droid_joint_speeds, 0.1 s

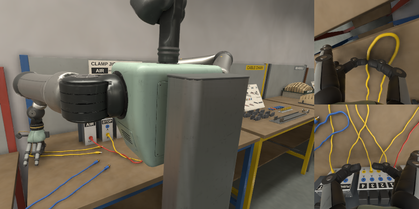R joints 127 58 -127 110 -76 12 47, 505 -358 178, 7 0 -100, -1 100 0, 24, tips 0 -22 129, 23 101 130, 0 20 131, -23 101 131. L joints 92 24 -129 46 -69 28 -90, 646 358 11, -11 5 -99, 90 -42 -12, 0, tips 0 11 129, 23 -87 141, 0 -5 132, -23 -80 144. Torso joints 760. Base. Camera -389 336 527, 80 -55 -25, -56 -83 4

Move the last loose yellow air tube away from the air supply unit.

[-0.01, 0.00, 0.00, -0.01, 0.00, 0.00, -0.01, 0.81, 0.000, 0.000, 0.000, 0.000, 0.000, 0.000, 0.000, 0.000, 0.000, 0.000, 0.000, 0.000, 0.36, 0.31, 0.15, 0.62, -0.35, -0.19, 0.26, 1.00, 0.000, 0.000, 0.000, 0.000, 0.000, 0.000, 0.000, 0.000, 0.000, 0.000, 0.014, 0.006, 0.001, 0.000, 0.000, 0.00]
